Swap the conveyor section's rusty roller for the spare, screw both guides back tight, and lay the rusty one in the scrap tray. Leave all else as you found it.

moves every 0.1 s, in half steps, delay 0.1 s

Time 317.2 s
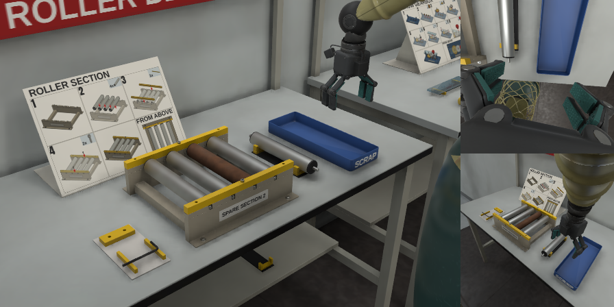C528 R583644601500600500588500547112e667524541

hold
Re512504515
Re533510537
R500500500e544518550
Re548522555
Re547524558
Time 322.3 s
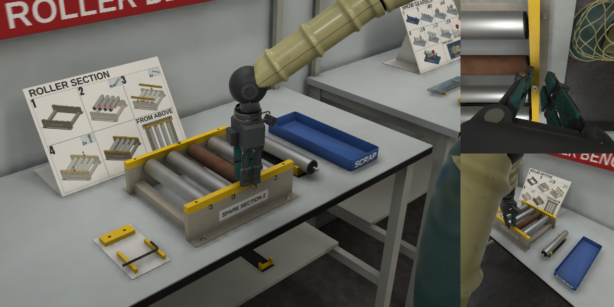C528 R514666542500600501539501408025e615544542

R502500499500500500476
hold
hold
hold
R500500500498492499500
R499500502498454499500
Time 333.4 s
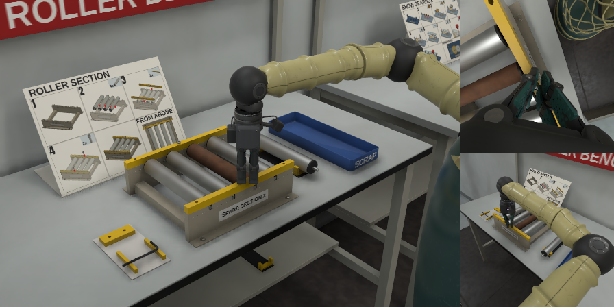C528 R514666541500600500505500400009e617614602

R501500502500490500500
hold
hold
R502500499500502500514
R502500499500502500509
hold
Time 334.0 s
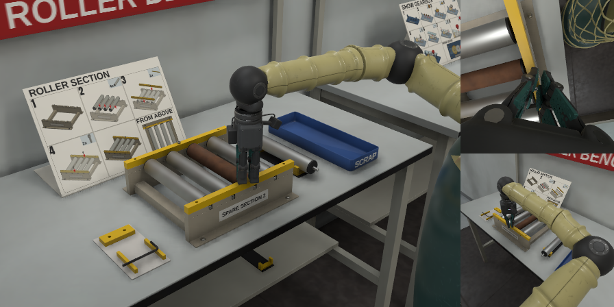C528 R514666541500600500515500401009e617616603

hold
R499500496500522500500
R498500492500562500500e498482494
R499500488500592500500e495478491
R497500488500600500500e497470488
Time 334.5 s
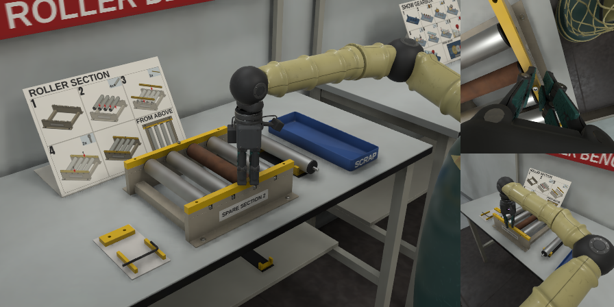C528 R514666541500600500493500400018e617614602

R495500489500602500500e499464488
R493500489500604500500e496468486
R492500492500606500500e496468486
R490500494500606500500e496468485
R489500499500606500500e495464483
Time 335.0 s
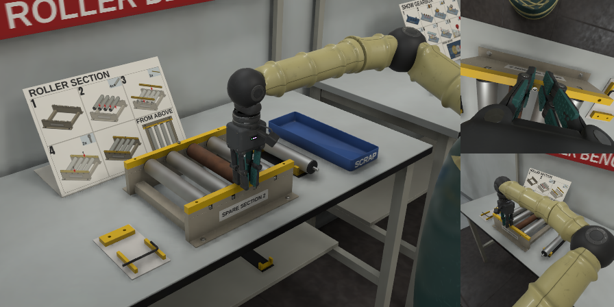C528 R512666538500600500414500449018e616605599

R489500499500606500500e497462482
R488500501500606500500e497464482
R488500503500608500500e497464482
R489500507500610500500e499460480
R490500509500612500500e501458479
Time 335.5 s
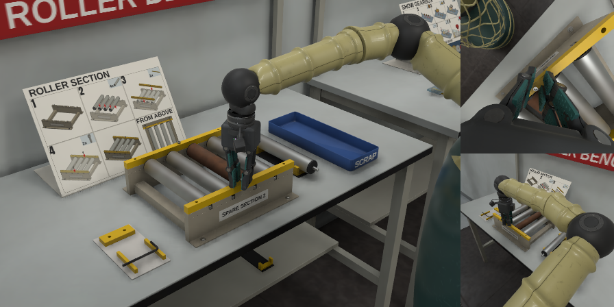C528 R509666538500600500410500544018e615595594

R492500510500612500500e503458479
R495498512500612500500e504454476
R497500511500612500500e505454474
R499500511500612500500e507452471
R501500512500610500500e507452471
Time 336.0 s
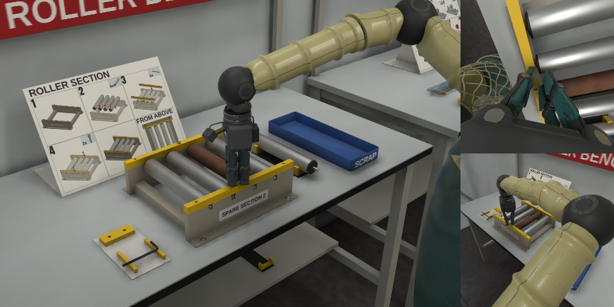C528 R507666541500600499494501600018e615583588

R505500511502610499500e508450469
R506500509502612499500e509446464
R510498508500612500500e508444461
R510500508500612500500e509444456
R512500505500612500500e507444450
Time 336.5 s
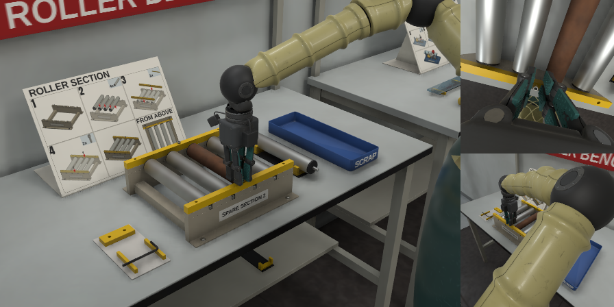C528 R509666543500600500583500556018e617569578

R513500501500612500500e506444445
R512498497500610500500e502444439
R512498497500610500500e500444432
R511500495500612500500e496446424
R510500491500608500500e493450421
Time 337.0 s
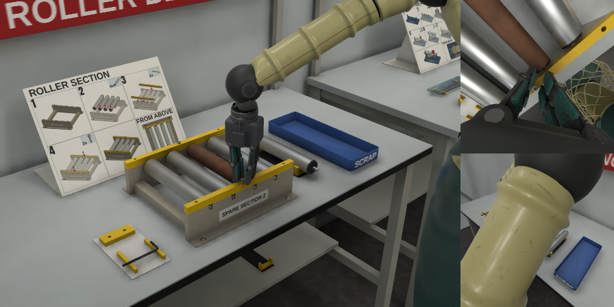C528 R512666544500600500590500456018e618554562

R507498494500574500500e496468445
hold
R501500502500504500500
hold
hold
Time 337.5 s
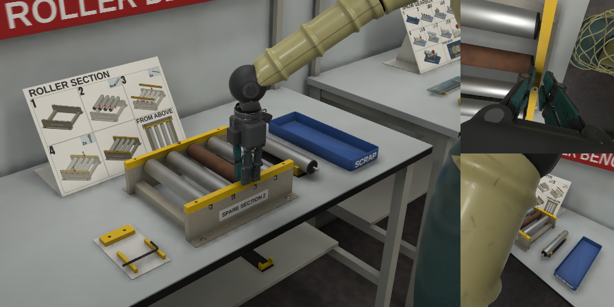C528 R514666543500600500554500416018e617547551

hold
R500500500500500500482
hold
hold
hold
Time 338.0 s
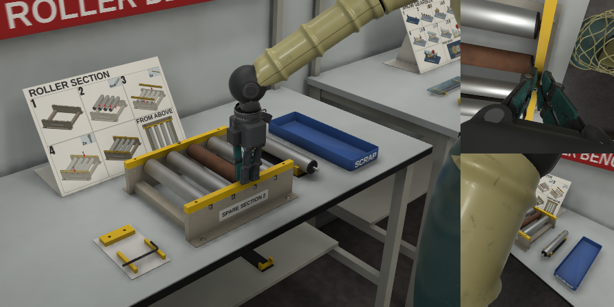C528 R514666543500600500554500416009e617547551

R498500501500482500500
R495500503500440500500e505526548
R491500506500404500500
R489500505498390501500e507554581
R488500503498388501500e505562581
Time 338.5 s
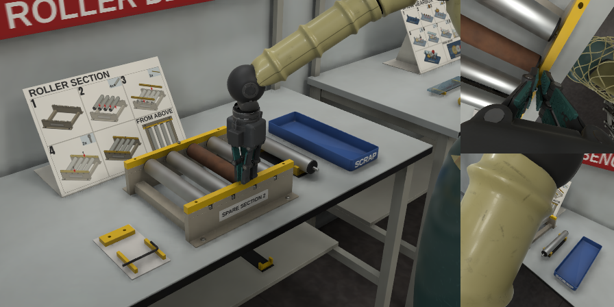C528 R513666544500600501583500444009e618552559

R487500499498386501500e501562574
R487500497498386501500e497562565
R488500495498388501500e497560559
R490500492498388501500e496560553
R491500490498388501500e493560545
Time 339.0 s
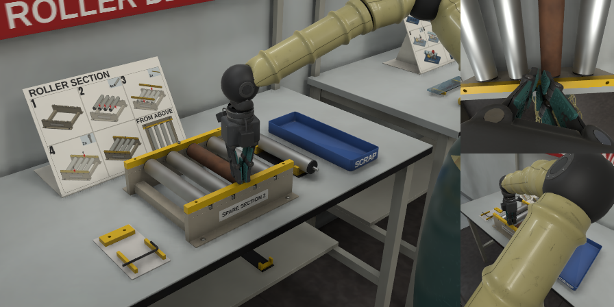C528 R509666544500600501590499543009e617567577

R493500488498386501500e494558541
R494500487498386501500e493556537
R498500486498388501500e495554535
R501500487498388501500e496552532
R503500487498388501500e496552530
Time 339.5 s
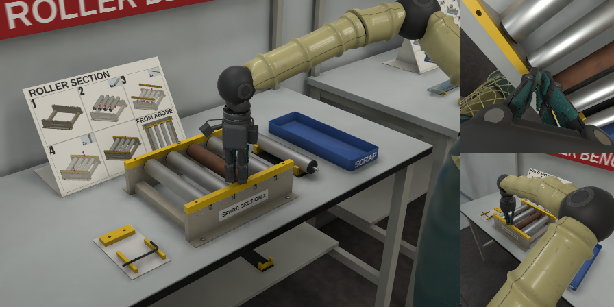C528 R507665541500600501508499600008e615582586

R505500488498388501500e497550528
R508500490498388499500e498548525
R508500492499388498500e498546523
R511500493500390500500e500544523
R512500497498392501500e504540522
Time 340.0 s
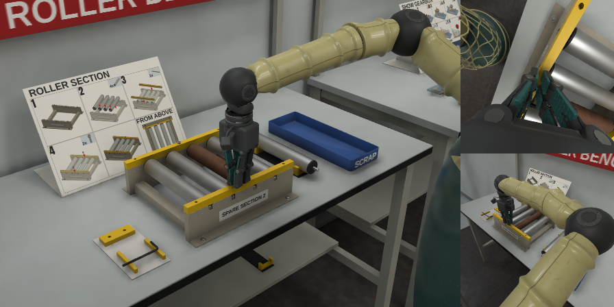C528 R509665538500600500417500556008e614594593

R510502499498392499500e503540520
R511502501500392500500e503538518
R511502503500394500500e503538518
R510502506500394500500e502538516
R508502506500394500500e504536515
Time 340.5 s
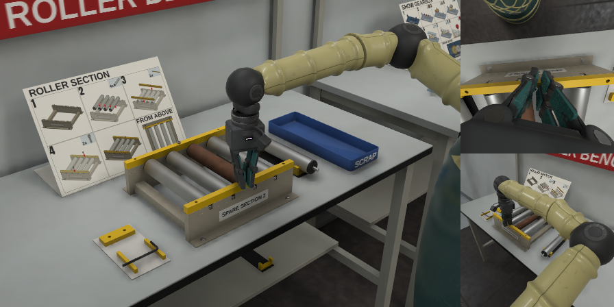C528 R512665537500600500408500460008e616604599

R506502509500396500500e504534514
R505502509500398500500e503530512
R501502510500398500500e501532510
R499502511500398500500e498530507
R498502507500424500500e497524505
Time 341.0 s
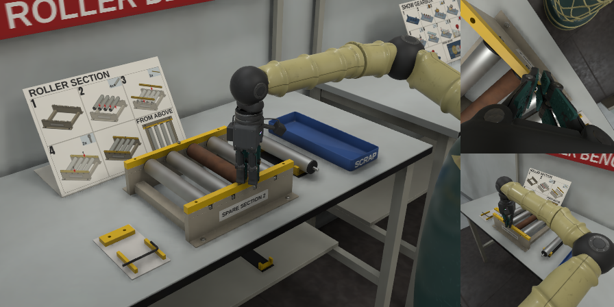C528 R514665540500600500481500402008e617613602

R497502503500466500500
hold
R498502499
R498502499500500500514
R498502499500500500510
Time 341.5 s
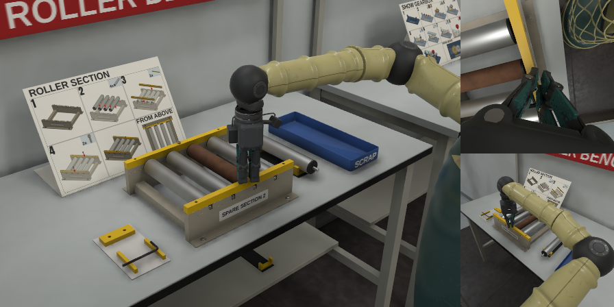C528 R514665541500600500516500401008e617616603

hold
hold
hold
R501498496500528500500
R500498492500568500500e500478494
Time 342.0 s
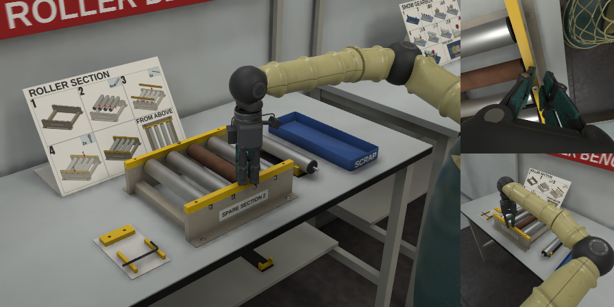C528 R514666541500600500516500401019e617616603

R499498488500594500500e498476492
R497500488500600500500e497474490
R495500491500602500500e497468488
R494500491500604500500e496468486
R492500492500606500500e496464485
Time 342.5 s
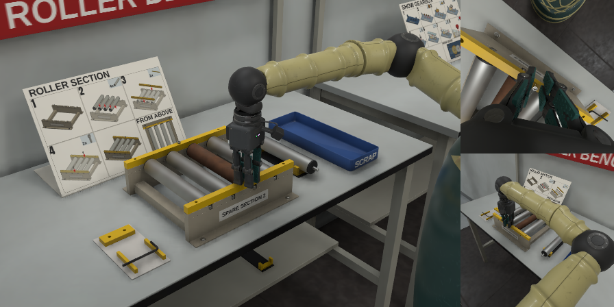C528 R513666539500600500440500420019e616609601

R490500492500606500500e494470485
R489498497500606500500e496466485
R489500499500606500500e497462482
R490500501500606500500e497462482
R488498503500608500500e497464482
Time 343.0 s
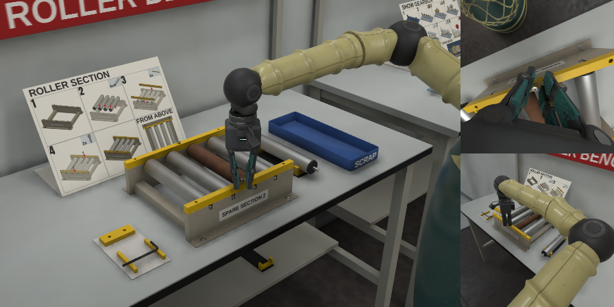C528 R510666537500600500400500507019e615600596

R489498507500610500500e499460480
R491500506500612500500e501460479
R492498510500612500500e503458479
R495498512500612500500e504456478
R497500511500612500500e506454476
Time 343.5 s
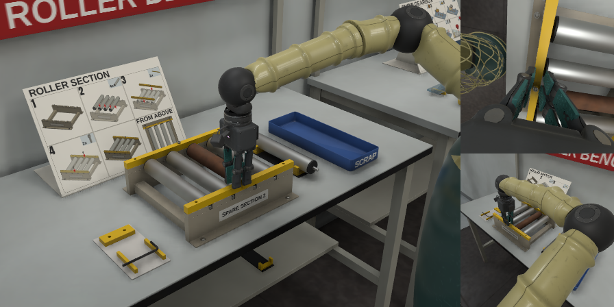C528 R508666539500600500455500589019e615589591

R501500510500612500500e507452473
R503498510500612500500e507452473
R505498511500612500500e509450471
R507500511500610500500e510448466
R508500508502610499500e508446461
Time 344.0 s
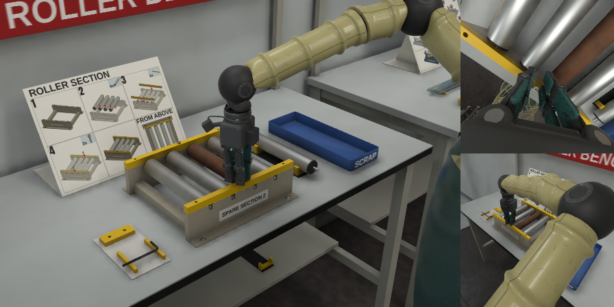C528 R508666542500600500555500584019e616576583

R510498506502612499500e507444457
R511498503500612500500e508442452
R513498503500612500500e506442447
R514498498500612500500e505444441
R512500497500612500500e501444434
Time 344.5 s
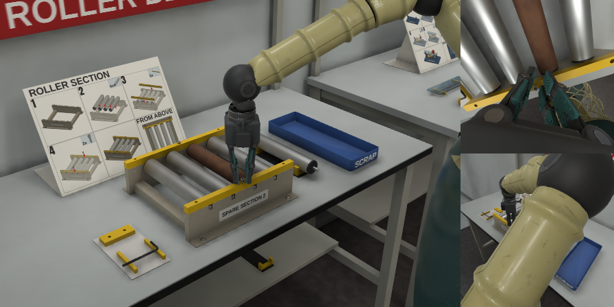C528 R511666544500600500600500494019e618561571

R511500493500610500500e497446426
R510498491500606500500e494450425
R507498494500570500500e497468449
R502498499500526500500e499488480
hold
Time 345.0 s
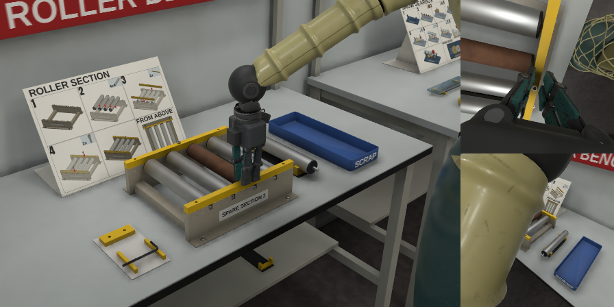C528 R513666542500600500556500417019e617548553

hold
R499500498
hold
hold
R499500498
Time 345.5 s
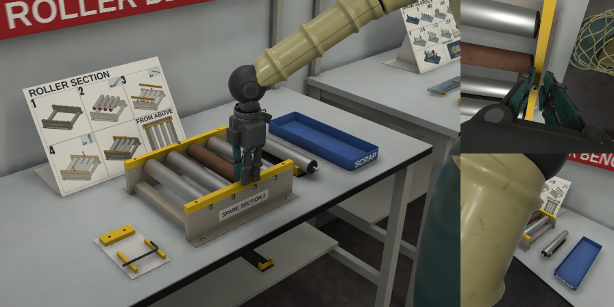C528 R513666542500600500554500416019e617548553

hold
hold
hold
R500500500500500500482
hold
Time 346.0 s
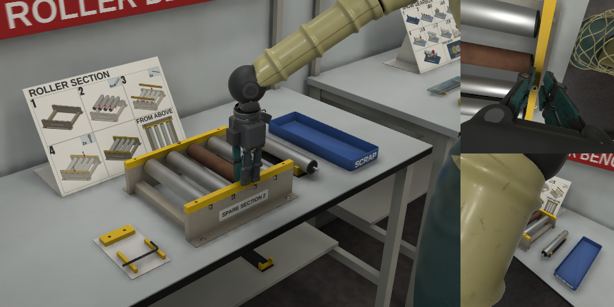C528 R513666542500600500555500416019e617548553

hold
hold
R501500498500494500500
R498500501500458500500e505518534
R495498503500414500500e507540566
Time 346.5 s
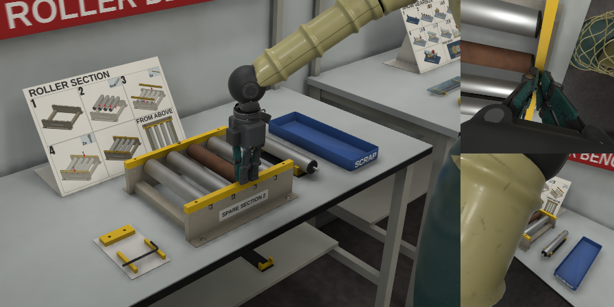C528 R513666543500600500559500419009e617548553

R491500505500392500500e507554579
R488500503498386501500e502560578
R488500501498388501500e501560572
R487500499498388501500e499560565
R486500495498388501500e495562557
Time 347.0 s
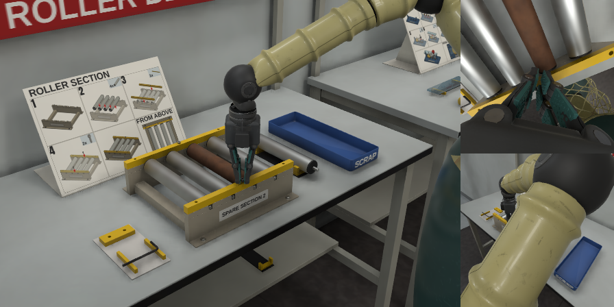C528 R510666544500600501600500505009e618561571

R488498493498386501500e493562552
R489498490498386501500e493560545
R489498489498388501500e492558541
R493498488498388501500e491556537
R494498485498388501500e492554533
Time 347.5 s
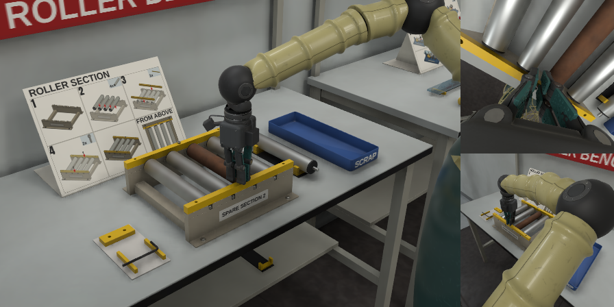C528 R508666542500600501545499590009e616577583

R496498485498388501500e493552529
R498498484498388501500e495552528
R502498485498386501500e497550528
R502498485496386501500e498548525
R505498486498390499500e498546523
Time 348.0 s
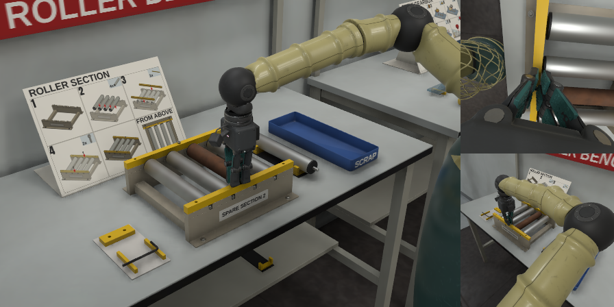C528 R508666539500600501444499583009e615590591

R507500488498392501500e499542521
R510500491498392501500e502544522
R511500493498392499500e501544520
R511500495498392499500e503538518
R512500497498392499500e503540518
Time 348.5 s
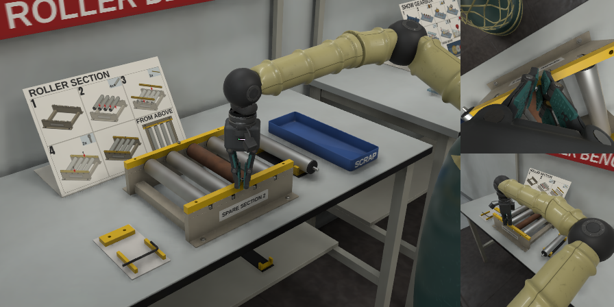C528 R511666538500600501400500497009e615601596

R510500499498394499500e505538517
R509500502498396499500e504536515
R509500502500396500500e504538515
R507500504500396500500e504534514
R506500507499396498500e501532510
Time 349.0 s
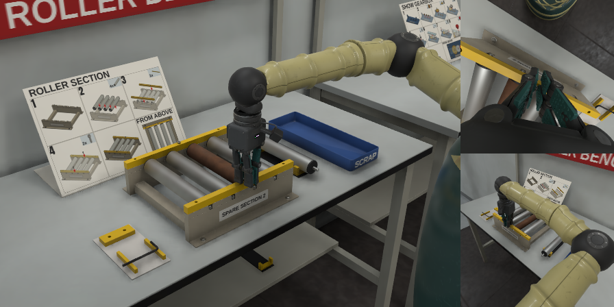C528 R513666539500600501446500416009e616610601

R504500507499396498500e500530508
R502500506499404498500e500526506
R501500504499440498500
R502500499500478500500
R501500498500496500500
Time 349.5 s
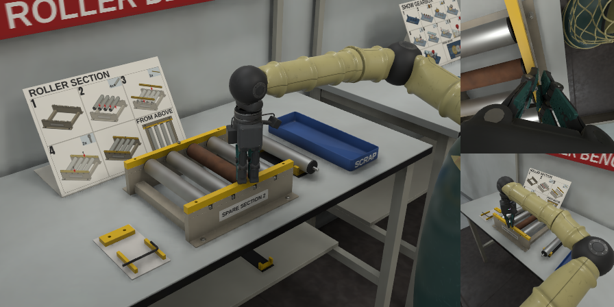C528 R514665541500600500517500402009e616616603

hold
R501500498499500498515
R501500498499500498509
hold
hold
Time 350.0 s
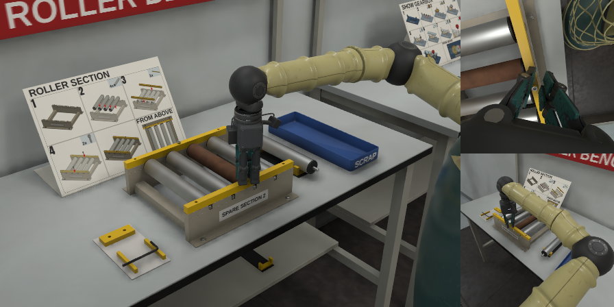C528 R514666541501600500518500402018e616616603

R499500498500506500500
R500500494500542500500e499492498
R499498490500580500500e501482496
R499498488500598500500e500476494
R497500488500602500500e499468490
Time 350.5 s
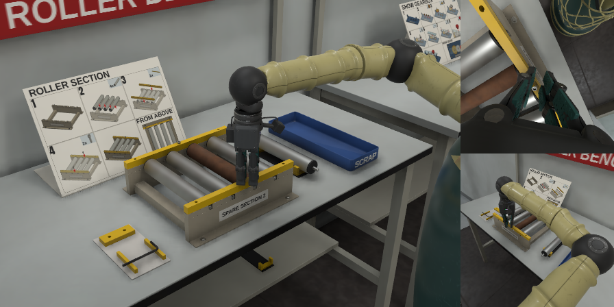C528 R514665540501600500478500402018e616614602

R495500491500604500500e499468490
R492498492500606500500e497470488
R490498492500606500500e496468486
R488500495500606500500e496466485
R489500497501606502500e496466485
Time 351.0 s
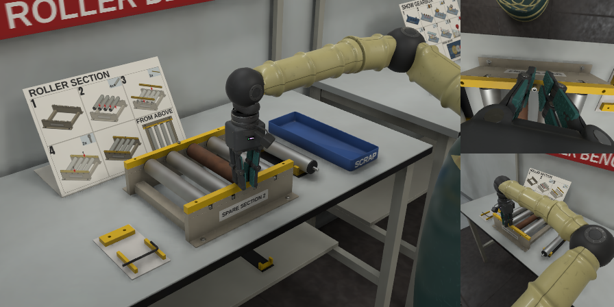C528 R512666537501600499407500464018e615606599

R490500501500606500500e498464484
R488500501500606500500e497464482
R488500503500608500500e497462480
R491498505500608500500e499460480
R492498508500610500500e501460481
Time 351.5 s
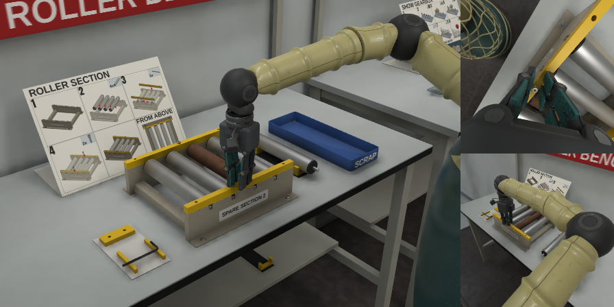C528 R509666537500600500414500551018e614596594

R493498512500610500500e503460481
R495498512500610500500e504456478
R499498511500612500500e506454476
R501500512500612500500e508452475
R503500512500612500500e509452473
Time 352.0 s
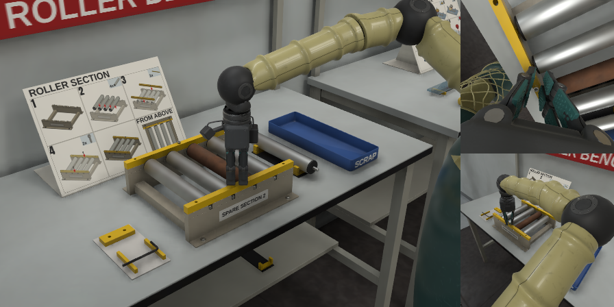C528 R507666541500600500510500599018e615585588

R505500511500612500500e509450471
R508498508502612499500e510448466
R510498508502612499500e509444463
R510498506500612500500e510444458
R511498503500612500500e508442452
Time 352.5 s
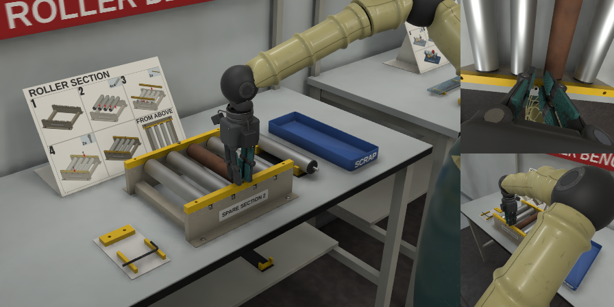C528 R509666543500600500591500541018e617571580

R513498501500612500500e506442447
R512498497500612500500e504442439
R511498495500612500500e501444434
R511498493500612500500e497444426
R509500494500598500500e496454431
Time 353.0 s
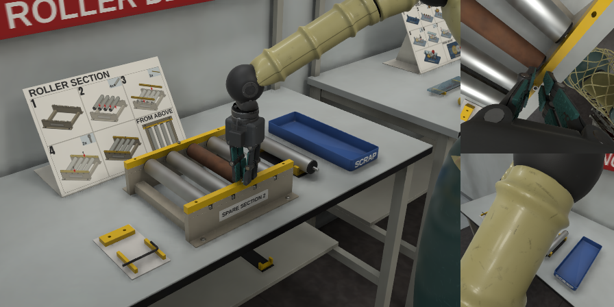C528 R512665543500600500580500441018e618555564

R505500497500556500500e497476459
hold
hold
hold
R499498498502500499482
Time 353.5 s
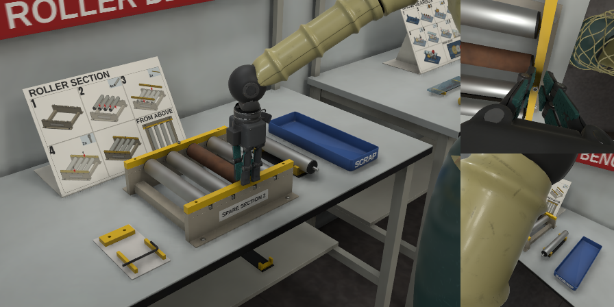C528 R513666543500600500555500416018e618549555

hold
hold
hold
R500500500500486500500
R497500503498444501500e505528548
